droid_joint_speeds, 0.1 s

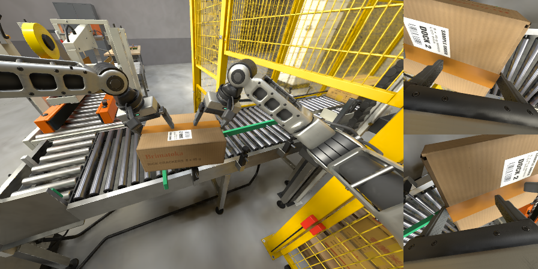R joints 67 29 -48 93 67 -94 48, 538 -98 180, 29 33 -90, -9 94 31, 97. L joints 114 32 -116 92 105 -54 53, 539 97 175, 29 -27 -92, 8 96 -26, 110. Torso joints 332. Base. Head -8 38. Camera 128 -12 458, 78 -11 -62, -14 -99 0

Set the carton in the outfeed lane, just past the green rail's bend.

[0.00, 0.00, 0.00, 0.00, 0.00, 0.00, 0.00, 0.14, 0.00, 0.00, 0.00, 0.00, 0.00, 0.00, 0.00, 0.00, 0.000, 0.064, 0.000, 0.00, 0.00, 0.00]
